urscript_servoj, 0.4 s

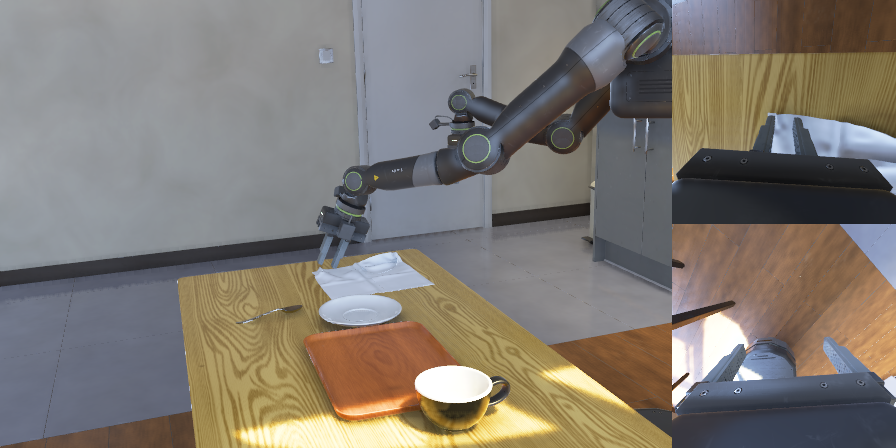R joints 38 5 76 7 -112 9, 597 -201 884, 0 0 -100, 0 -100 0, 110. L joints 44 15 36 7 -56 -47, 717 347 777, 39 14 -91, -65 -66 -38, 25. Torso joints 765. Camera -158 1711 1271, 51 -82 -24, -86 -52 -6
servoj([0.6647, 0.0793, 1.3206, 0.1224, -1.9623, 0.1552]) # right
rq_move(0) # right
servoj([0.7653, 0.2621, 0.6199, 0.1218, -0.9781, -0.8178]) # left
rq_move(198) # left
set_torso([0.765])

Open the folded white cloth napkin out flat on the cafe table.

servoj([0.6987, 0.2850, 0.9147, 0.1711, -1.3316, -0.5652]) # left
